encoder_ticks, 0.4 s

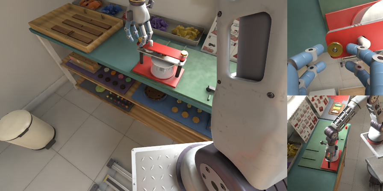R joints -16 28 97 0 56 152, 844 160 179, 0 0 -100, -71 -71 0, 39, tips 18 -27 146, 18 28 147, -18 27 146, -18 -27 147. Torso joints 355. Head -5 56. Camera 301 184 534, 55 -5 -83, -9 -100 0
1860,2367,3147,2046,2680,3774,39,18,-27,146,18,28,147,-18,27,146,-18,-27,147,355,1992,2691

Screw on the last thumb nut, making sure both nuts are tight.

1865,2348,3138,2049,2707,3750,38,19,-28,146,18,27,147,-18,26,147,-18,-27,147,355,1993,2691
